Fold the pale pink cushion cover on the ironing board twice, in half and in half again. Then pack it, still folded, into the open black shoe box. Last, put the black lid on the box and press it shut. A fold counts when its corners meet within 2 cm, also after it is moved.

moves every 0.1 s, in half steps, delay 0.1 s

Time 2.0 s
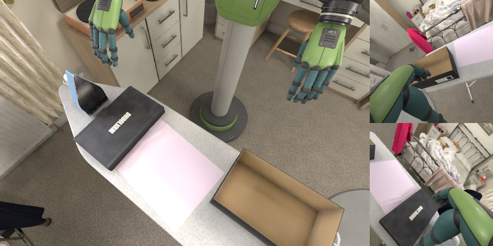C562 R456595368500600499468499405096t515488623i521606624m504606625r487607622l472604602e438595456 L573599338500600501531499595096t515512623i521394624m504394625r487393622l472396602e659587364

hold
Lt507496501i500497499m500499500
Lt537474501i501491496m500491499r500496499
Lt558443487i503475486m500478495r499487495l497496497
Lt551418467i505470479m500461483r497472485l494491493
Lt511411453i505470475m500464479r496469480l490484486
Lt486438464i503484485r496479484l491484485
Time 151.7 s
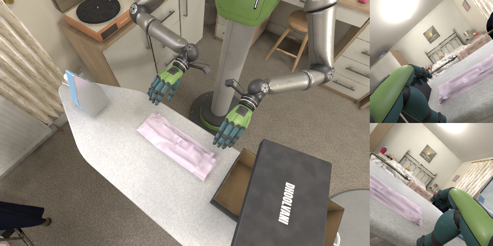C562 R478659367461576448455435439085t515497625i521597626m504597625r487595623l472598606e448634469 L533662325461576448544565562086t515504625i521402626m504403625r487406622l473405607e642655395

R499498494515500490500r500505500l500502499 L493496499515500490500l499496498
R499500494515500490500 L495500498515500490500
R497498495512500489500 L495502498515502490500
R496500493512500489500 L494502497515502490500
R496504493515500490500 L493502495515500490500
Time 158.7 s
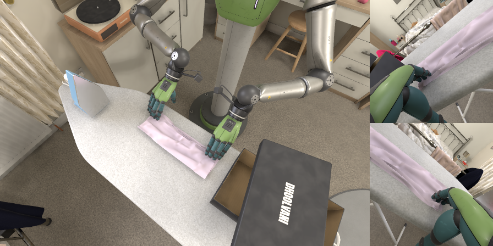C562 R479674365489598486442482421096t515488623i521606624m504607626r487607622l472604602e450633462 L531676325490598485558518580096t515512623i521394624m504395625r487393621l472395602e630647379

hold
Lm500504501
Rm500494500
hold
R500504500 L497504499
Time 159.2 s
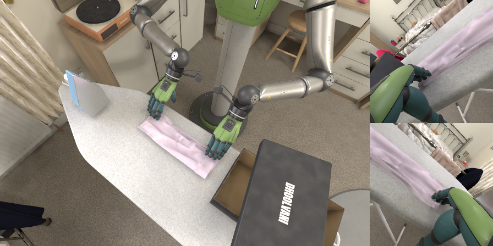C562 R479674365489598486442482421096t515488623i521606624m504606626r487607622l472604602e450633462 L531676325490598485558518580096t515512623i521394624m504395625r487393621l472395602e630647379

R496504497 L495504496m501504501
R493504492m499496501 L493504490m501503501
R491504491 L492504489
R491504491m499499501 L490506490m500499501
R492506493m499502500 L493506492m500497501
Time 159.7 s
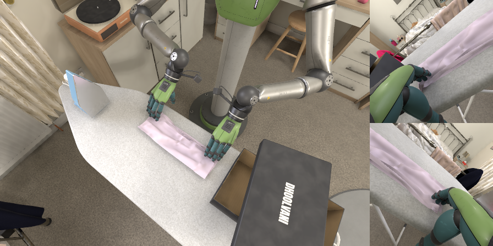C562 R478674363489598486442482421096t515488623i521606624m504601625r487607622l472604602e450633462 L530676323489598485558518580096t515512623i521394624m504399625r487393621l472395602e629647379

Rm499504500 Lm500496501
Rm500505500 Lm500495500
Rm500505500 L499506498m500496500
Rm500505500 Lm500497500
Lm500498500
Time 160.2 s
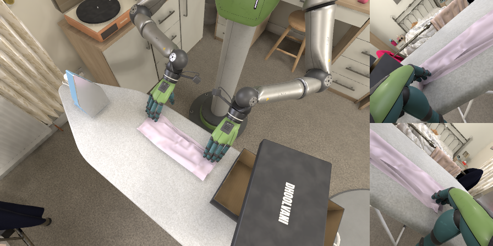C562 R477674363489598486442482421096t515488623i521606624m504604625r487607622l472604602e450633462 L529676323490598485558518580096t515512623i521394624m504394626r487393621l472395602e628647378

Rm500503500
hold
hold
hold
Lm500499500
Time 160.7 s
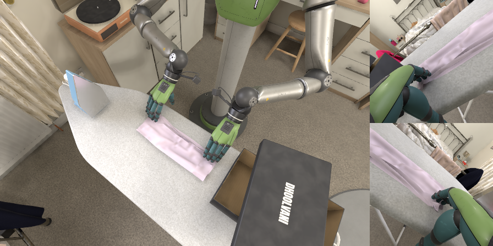C562 R477674363489598486442482421096t515488623i521606624m504607625r487607622l472604602e450633462 L529676323490598485558518580096t515512623i521394624m504393626r487393621l472395602e628647378

Rm500500501
R498500501 L499502498
R501486502503500496500 L501488502504502498500m500500499
R503468501508500493500 L501470502506502494500
R497456490515500490500m500499500 L495458496513502491500m500501500
